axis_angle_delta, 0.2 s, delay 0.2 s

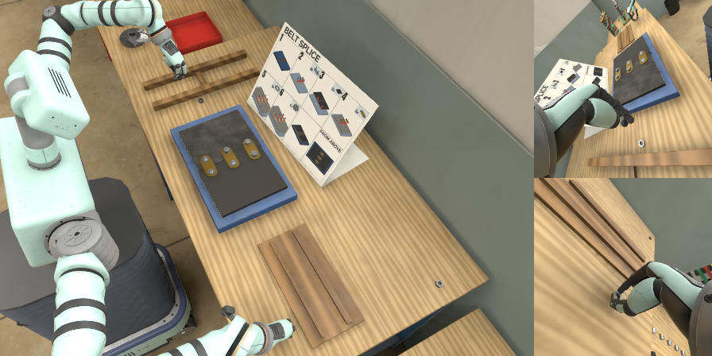R 417 -531 871, 0 -1 -100, 100 -9 0, 6, tips 13 26 104, 13 52 105, 6 38 54. L 470 269 1004, -1 1 -100, -42 91 1, 0, tips 11 -49 99, 17 -33 102, 4 -37 102. Base. Camera 290 -717 1887, 25 50 -83, 90 -44 0

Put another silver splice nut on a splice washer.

right position: 0.0 0.0 0.2; gripper: 0.0; thumb: 0.1 0.4 -0.1; index: 0.0 -0.5 -0.1; middle: 0.0 0.0 0.0
left position: 0.0 0.0 0.0; rotation: -1.00 0.03 -0.02 0.1; thumb: 0.3 0.0 0.0; index: 0.0 0.2 -0.1; middle: 0.0 0.0 0.0
base: 0.0 0.0 0.0
